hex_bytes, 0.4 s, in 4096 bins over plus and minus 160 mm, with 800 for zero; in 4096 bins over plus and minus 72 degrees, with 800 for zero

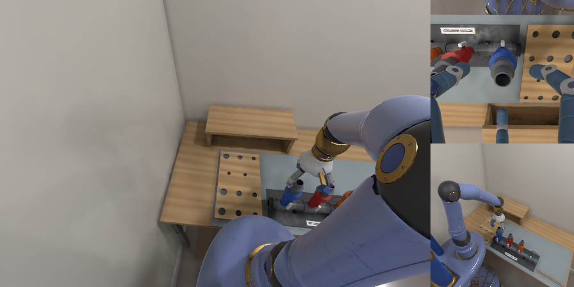R 293 568 294, 1 100 0, -81 0 58, 88, tips 0 -56 147, 43 25 147, -43 25 147. Base. Camera 842, 0 79 62, 100 0 0

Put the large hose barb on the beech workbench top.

8017FC80E8007FF80689780088B8007BD7DA8018447D7801800800800
